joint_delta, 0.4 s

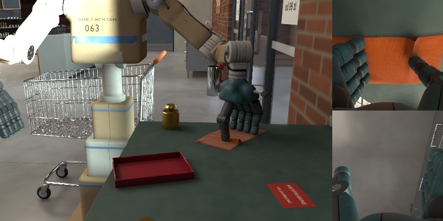R joints 52 14 56 15 -106 -83, 661 -242 77, 0 0 -100, 0 100 0, 156, tips 0 -96 181, 43 93 184, 14 93 184, -14 93 184, -43 93 184. L joints 23 48 71 -135 98 -46, 503 560 27, 0 1 -100, 78 -63 0, 86, tips 0 58 180, 43 -54 184, 14 -54 184, -14 -54 184, -43 -54 184. Torso joints 578. Camera 1566 424 401, -96 -9 -28, -9 100 -1

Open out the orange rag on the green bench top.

R500500501500500500500 L459512558524504214499t500499501i500501500m500501500r500501500l500501500
